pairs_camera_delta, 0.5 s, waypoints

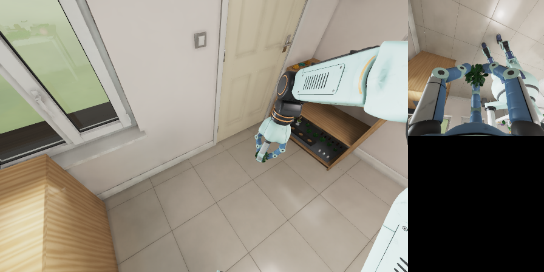R 209 65 585, -11 76 64, 38 63 -68, 26, tips 0 -19 147, 16 11 146, -22 12 146. Base. Head 15 48. Camera 1573, 0 -67 -74

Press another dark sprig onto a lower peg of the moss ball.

position x=-1 y=+0 z=+0 grip=-15 thumb thumb_x=-1 thumb_y=+10 thumb_z=-5 index index_x=-2 index_y=-2 index_z=-1 middle middle_x=+12 middle_y=-12 middle_z=-7 | base forward=-24 left=+74 turn_left=+3.2
